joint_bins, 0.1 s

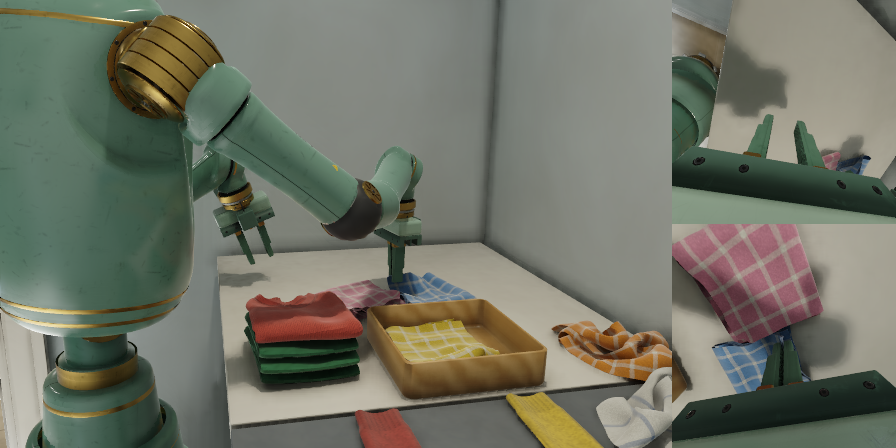R joints 54 12 -48 70 82 -121 93, 542 -127 841, 0 0 -100, 23 97 0, 2. L joints 9 7 -37 127 47 -138 -19, 360 93 862, 35 -2 -94, 89 -30 34, 30. Torso joints 348. Base. Camera -233 -977 1222, 58 78 -24, 81 -59 1

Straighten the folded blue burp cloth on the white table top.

127 133 131 138 134 124 131 0 128 128 128 128 128 128 128 70 128 128 128 128
